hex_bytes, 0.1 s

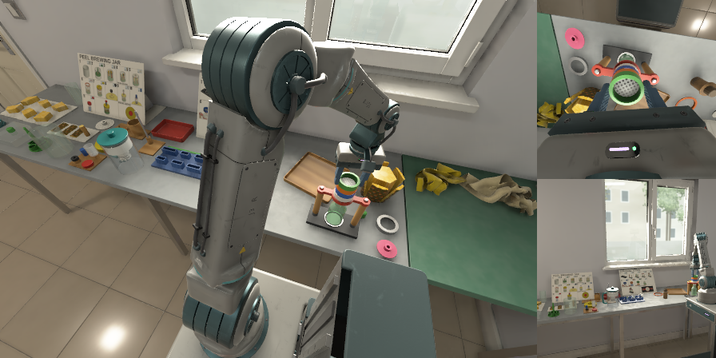R 234 502 435, 0 100 0, -99 0 11, 59. Base. Head -72 49. Camera 734, 0 75 66, 100 0 0

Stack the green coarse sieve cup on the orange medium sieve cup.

8008008008008008008DC800800800800800
